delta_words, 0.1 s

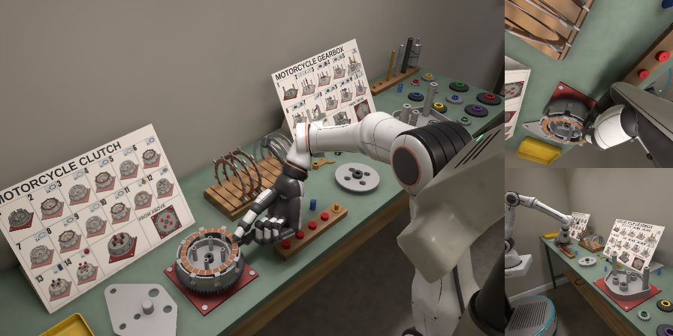R -35 786 711, -74 19 -65, 24 97 2, 0, tips 21 56 176, 23 77 178, 9 64 89, -14 60 80, -31 59 72. Base. Camera 1727, -1 63 78, 100 1 0

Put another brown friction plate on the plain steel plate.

R right 5 up 2 away 3 open 1t500499500i499502500m500500500r500500499l501500500 B500500500
